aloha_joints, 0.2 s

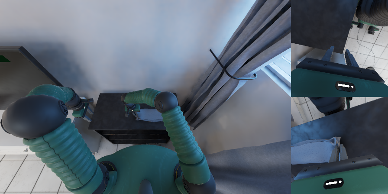R joints -21 57 28 82 -38 57 62, 467 78 809, 1 -18 -98, 0 98 -18, 7. L joints 9 20 -25 114 11 48 51, 393 394 942, 0 0 -100, -100 -2 0, 44. Torso joints 608. Base. Head 0 54. Camera 105 4 1585, 58 0 -81, 0 -100 0
[0.157, 0.355, -0.432, 1.993, 0.193, 0.834, 0.890, 0.40, -0.362, 1.001, 0.481, 1.424, -0.661, 1.000, 1.085, 0.07, 0.608, 0.000, 0.000, 0.000, -0.001, 0.950]

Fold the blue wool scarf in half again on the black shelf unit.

[0.157, 0.353, -0.433, 1.993, 0.193, 0.834, 0.890, 0.40, -0.281, 0.926, 0.511, 1.512, -0.631, 0.961, 1.039, 0.06, 0.608, 0.000, 0.000, 0.000, 0.000, 0.950]
